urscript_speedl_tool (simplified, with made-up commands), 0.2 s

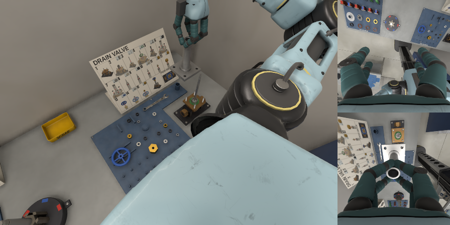R 64 297 451, -1 100 2, 61 2 -80, 0, tips 20 -4 131, 19 7 131, -19 8 129, -19 -10 129. L -417 86 -51, 0 100 0, 61 0 79, 100, tips 19 58 131, 19 -58 131, -19 -58 131, -19 58 131. Base. Head -52 58. Camera 727, 0 85 53, 100 0 0

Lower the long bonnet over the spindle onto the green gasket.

right: speedl(in_tool([0.161, 0.052, 0.027, 0.00, 0.00, 0.00]), a=5)
right: rq_move(255)
right: set_thumb([0.000, 0.000, 0.000])
right: set_index([0.000, 0.000, 0.000])
right: set_middle([0.000, 0.000, 0.000])
right: set_ring([0.000, 0.000, 0.000])
left: speedl(in_tool([0.000, 0.000, 0.000, 0.00, 0.00, 0.00]), a=5)
left: rq_move(28)
left: set_thumb([0.000, 0.000, 0.000])
left: set_index([0.000, 0.000, 0.000])
left: set_middle([0.000, 0.000, 0.000])
left: set_ring([0.000, 0.000, 0.000])
set_base([0.000, 0.000, 0.00])
set_head([0.00, 0.00])
